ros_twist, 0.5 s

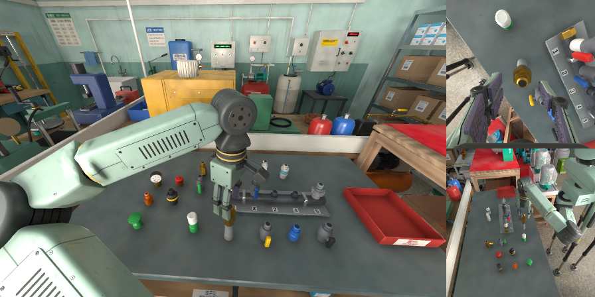R 528 -10 170, 0 0 -100, 85 -53 0, 56. Base. Camera 245 2 516, 84 1 -54, 2 -100 0

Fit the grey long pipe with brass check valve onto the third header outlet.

twist: {linear: {x: 0.007, y: -0.002, z: -0.077}, angular: {x: 0.00, y: 0.00, z: 0.00}}
gripper: {position: 0.050}
cmd_vel: {linear: {x: 0.000, y: 0.000}, angular: {z: 0.000}}
